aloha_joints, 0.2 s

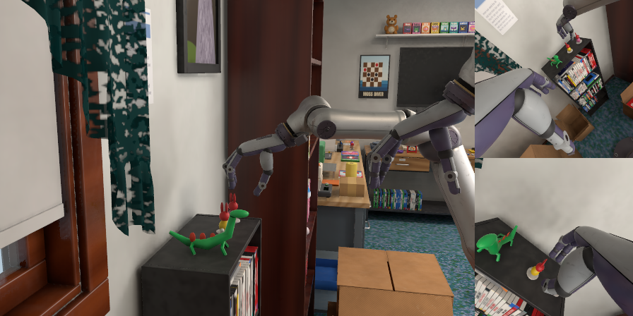R joints -5 13 76 -37 43 21, 591 -392 122, 24 -4 -97, 95 -18 25, 47, tips 16 20 137, 25 83 138, 5 83 138, -15 84 134. L joints -67 13 74 -30 81 35, 319 -34 214, 0 0 -100, -88 48 0, 106, tips 17 12 136, 28 -115 137, 5 -116 138, -18 -116 134. Camera 663 749 404, -5 -98 -18, -100 5 0
[-1.175, 0.230, 1.288, -0.518, 1.416, 0.605, 1.00, 0.017, 0.012, 0.136, 0.028, -0.115, 0.137, 0.005, -0.116, 0.138, -0.018, -0.116, 0.134, -0.080, 0.228, 1.328, -0.638, 0.753, 0.373, 0.45, 0.016, 0.020, 0.137, 0.025, 0.083, 0.138, 0.005, 0.083, 0.138, -0.015, 0.084, 0.134]

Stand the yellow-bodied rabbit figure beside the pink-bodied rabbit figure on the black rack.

[-1.175, 0.229, 1.289, -0.519, 1.415, 0.606, 1.00, 0.017, 0.012, 0.136, 0.028, -0.115, 0.137, 0.006, -0.116, 0.138, -0.018, -0.116, 0.134, -0.111, 0.111, 1.497, -0.696, 0.733, 0.455, 0.44, 0.017, 0.019, 0.137, 0.025, 0.083, 0.138, 0.005, 0.083, 0.138, -0.015, 0.084, 0.134]
